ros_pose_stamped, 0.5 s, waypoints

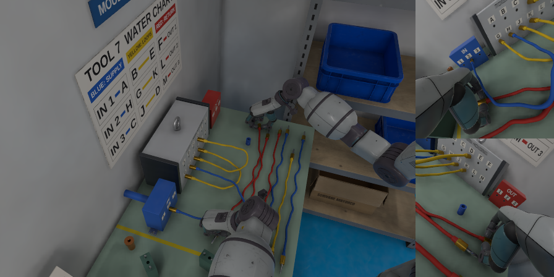R 608 -479 -1, 0 0 -100, 93 36 0, 2, tips 24 41 133, 27 72 135, 9 55 79. L 506 48 -2, 0 0 -100, -96 -26 0, 3, tips 24 -41 133, 27 -72 134, 9 -56 79. Base. Camera 284 456 961, 37 -58 -73, -85 -53 0
right_pose: {position: {x: 0.6077, y: -0.4794, z: -0.0014}, orientation: {x: 0.564, y: 0.826, z: 0.001, w: 0.002}}
right_gripper: {position: 0.0023}
right_thumb: {thumb_x: 0.0240, thumb_y: 0.0408, thumb_z: 0.1328}
right_index: {index_x: 0.0273, index_y: 0.0718, index_z: 0.1347}
right_middle: {middle_x: 0.0088, middle_y: 0.0552, middle_z: 0.0789}
left_pose: {position: {x: 0.5059, y: 0.0478, z: -0.0016}, orientation: {x: 0.794, y: -0.607, z: 0.000, w: 0.001}}
left_gripper: {position: 0.0026}
left_thumb: {thumb_x: 0.0239, thumb_y: -0.0412, thumb_z: 0.1327}
left_index: {index_x: 0.0271, index_y: -0.0722, index_z: 0.1345}
left_middle: {middle_x: 0.0088, middle_y: -0.0562, middle_z: 0.0786}
base: {forward: 0.0000, left: 0.0000, turn_left: 0.000}

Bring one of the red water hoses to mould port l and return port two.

right_pose: {position: {x: 0.6066, y: -0.4798, z: 0.0109}, orientation: {x: 0.564, y: 0.826, z: -0.001, w: 0.002}}
right_gripper: {position: 0.0005}
right_thumb: {thumb_x: 0.0243, thumb_y: 0.0452, thumb_z: 0.1314}
right_index: {index_x: 0.0273, index_y: 0.0677, index_z: 0.1331}
right_middle: {middle_x: 0.0088, middle_y: 0.0547, middle_z: 0.0796}
left_pose: {position: {x: 0.5060, y: 0.0483, z: 0.0134}, orientation: {x: 0.794, y: -0.607, z: -0.002, w: 0.001}}
left_gripper: {position: 0.0000}
left_thumb: {thumb_x: 0.0247, thumb_y: -0.0454, thumb_z: 0.1314}
left_index: {index_x: 0.0276, index_y: -0.0680, index_z: 0.1329}
left_middle: {middle_x: 0.0088, middle_y: -0.0563, middle_z: 0.0786}
base: {forward: -0.0004, left: 0.0003, turn_left: 0.000}
